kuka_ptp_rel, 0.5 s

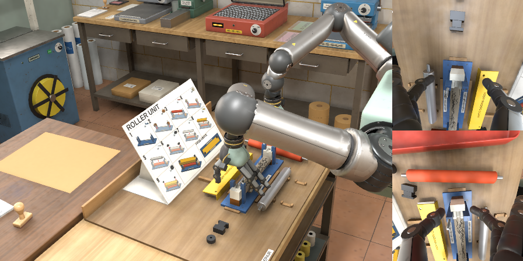R joints 121 30 -120 113 -67 19 -10, 487 -148 964, 0 -1 -100, -100 0 0, 48, tips 0 -34 145, 23 103 129, 0 32 147, -23 101 131. L joints 120 31 -118 113 -69 19 -11, 487 148 963, 0 0 -100, 100 0 0, 94, tips 0 59 145, 23 -102 129, 0 -53 146, -23 -102 130. Torso joints 699. Base. Camera -54 1201 1825, 47 -73 -49, -86 -51 -5

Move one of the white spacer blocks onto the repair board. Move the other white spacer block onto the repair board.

R: PTP_REL {A1 -2.70, A2 -0.38, A3 -0.76, A4 -0.25, A5 1.28, A6 -2.80, A7 0.19}
L: PTP_REL {A1 -2.68, A2 -0.31, A3 -0.79, A4 -0.13, A5 1.33, A6 -2.86, A7 0.23}
L: GRIP(62.4)
L: SET_thumb({thumb_x 0.0, thumb_y -11.6, thumb_z 0.2})
L: SET_middle({middle_x 0.0, middle_y 13.7, middle_z 0.1})
